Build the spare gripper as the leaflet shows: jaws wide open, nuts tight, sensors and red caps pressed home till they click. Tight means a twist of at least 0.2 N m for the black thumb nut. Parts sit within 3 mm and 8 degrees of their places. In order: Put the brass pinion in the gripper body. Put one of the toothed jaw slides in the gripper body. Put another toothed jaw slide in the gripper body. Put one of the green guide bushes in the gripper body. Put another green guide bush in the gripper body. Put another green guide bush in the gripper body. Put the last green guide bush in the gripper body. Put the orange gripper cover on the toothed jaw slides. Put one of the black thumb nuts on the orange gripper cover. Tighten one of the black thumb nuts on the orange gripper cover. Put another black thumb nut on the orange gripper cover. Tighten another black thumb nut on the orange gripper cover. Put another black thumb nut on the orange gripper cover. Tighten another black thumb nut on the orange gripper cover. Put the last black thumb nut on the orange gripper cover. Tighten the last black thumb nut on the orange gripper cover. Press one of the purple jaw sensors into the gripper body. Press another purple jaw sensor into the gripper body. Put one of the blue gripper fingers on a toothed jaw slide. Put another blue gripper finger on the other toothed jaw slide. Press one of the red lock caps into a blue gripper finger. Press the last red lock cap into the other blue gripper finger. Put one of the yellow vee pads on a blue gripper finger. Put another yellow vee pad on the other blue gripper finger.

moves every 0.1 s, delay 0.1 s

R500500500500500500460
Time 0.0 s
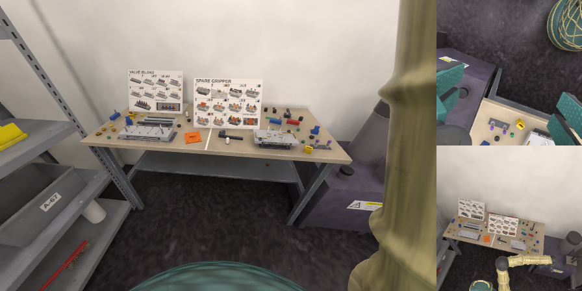C539 R648547321500600500400500503112e533465292

R495500504500498500460
R489500510500495500460
R480499519500492500460
R473499527500488500469e491493483
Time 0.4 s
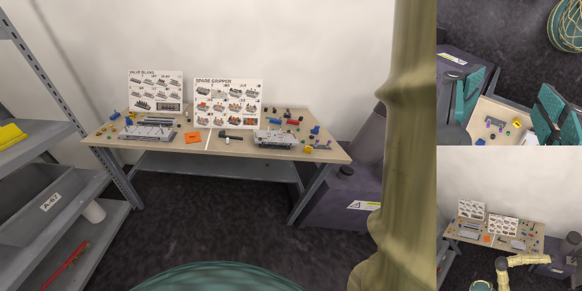C539 R645547324500600500400500498065e532465292

R468500532500486500500e495488474
R467499532501485500500e497489475
R466499534501484500500e499491478
R465500536500484500500e497495486
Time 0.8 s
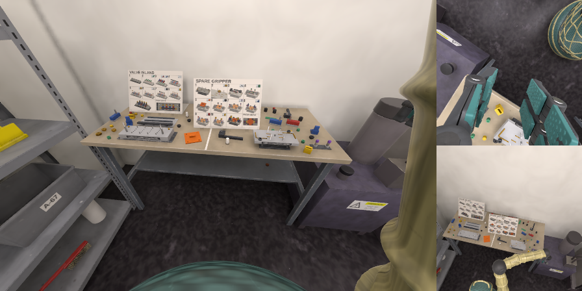C539 R631547338500600500403500477043e528462284

R465500535500484500500e499496489
R465500535501485501500e499498493
R468499532501486501500e497500498
R472499529501487501500e500499498
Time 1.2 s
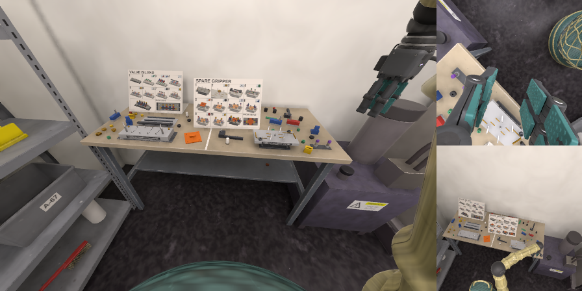C539 R616547354500600500411500454043e527460279

R478500522501490501500e508496494
R486500514501493501500e511495492
R493500507e509496494
R497500503500499500500e505498497
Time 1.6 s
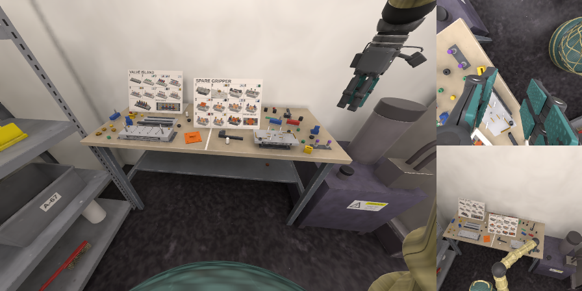C539 R608547363500600500418500443043e528459278

Re502499499
hold
hold
hold
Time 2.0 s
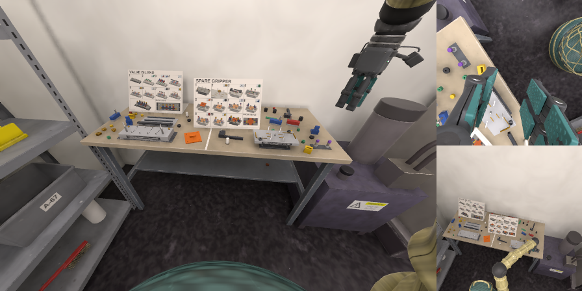C539 R608547363500600500418500442043e529459277

B500500501
B500500508
B500500522
R498499501 B500500536
B500500548
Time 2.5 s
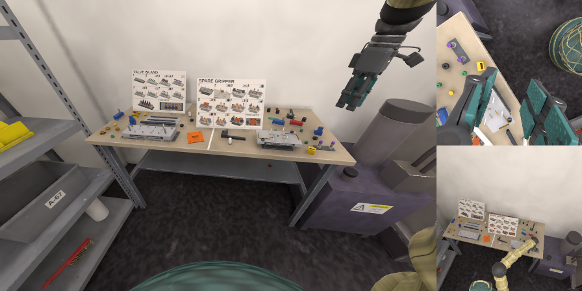C539 R608547363499600500418500442043e529459277

R498500501 B500500558
B500500566
R499500500500499500500 B500500571
B500500572
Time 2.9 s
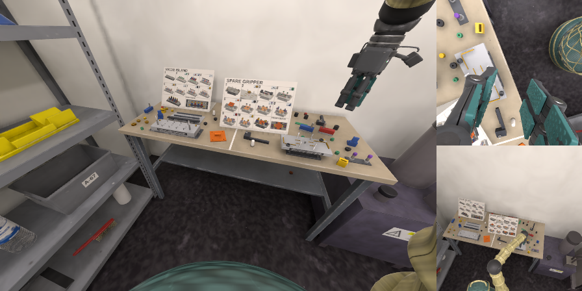C539 R608547363500600500418500442043e529459277

R499499500 B500500570
B500500566
B500500559
R500500499 B500500548
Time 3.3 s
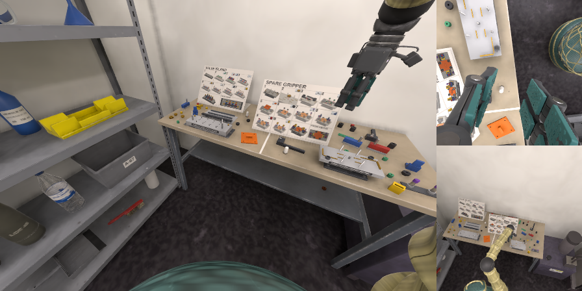C539 R607547363500600500419500442043e530459277

B500500536
R502499498 B500500523
hold
R502500499 B506500501
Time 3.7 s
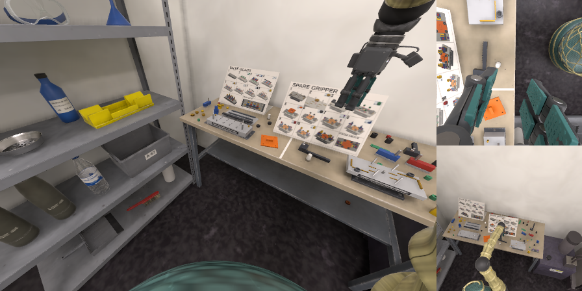C539 R608546363500600500419500442043e530459277

R501500499 B515500499
R499501503500501500500 B524500499
B533500499
B541500499
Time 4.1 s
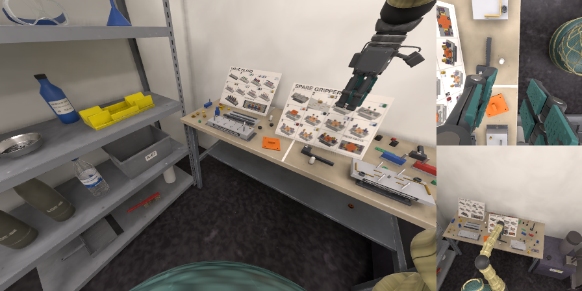C539 R608546363500600500418500442043e530459277

B549500499
R500501501 B556500500
B561500500
B564500500
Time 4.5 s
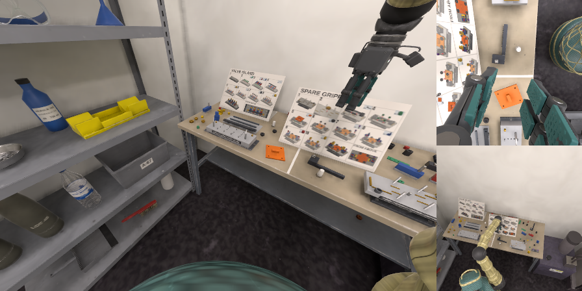C539 R608546363500600501418500442043e530459277

R500500500 B567500500
B568500500
B567500500
B565500500
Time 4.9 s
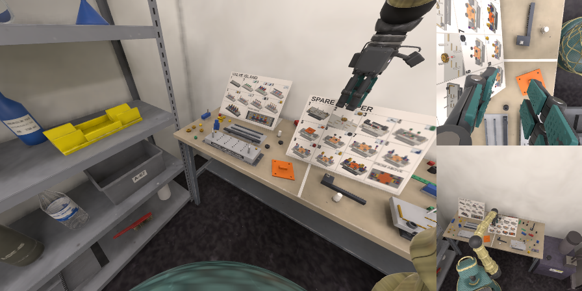C539 R608547363500600500418500442043e530459276

B561500500
B556500500
B550500500
B543500500
